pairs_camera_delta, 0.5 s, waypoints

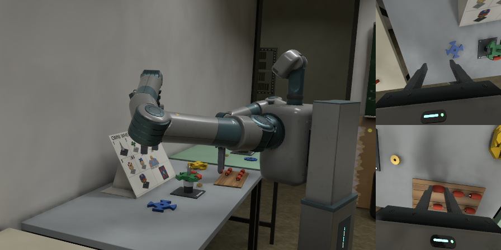R 175 227 1958, -4 99 13, 30 -11 95, 39. L -143 90 1394, -4 99 13, 38 -11 92, 75. Base. Camera 540, 4 -99 -13

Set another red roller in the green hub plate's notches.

R: position x=-157 y=-53 z=-100 rotation rx=-0.1 ry=+2.9 rz=+0.4 grip=-10 | L: position x=-1 y=+0 z=+0 | base forward=+0 left=+0 turn_left=+0.0
